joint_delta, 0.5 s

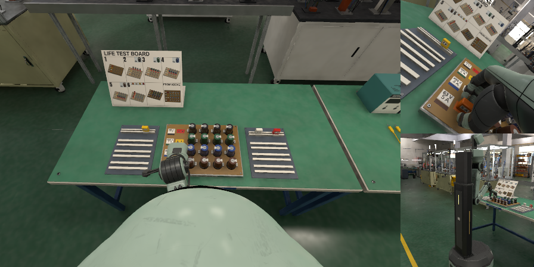R joints -19 -13 137 -11 -86 15, 451 106 49, 5 2 -100, 100 2 5, 31, tips 20 31 148, 31 81 150, 8 81 150, -13 48 79. Torso joints 600. Base. Head 0 55. Camera 102 0 769, 57 0 -82, 0 -100 0

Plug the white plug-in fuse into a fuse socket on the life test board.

R524557556512387460501t500500500i500501500m500500500r500500500 B500500500
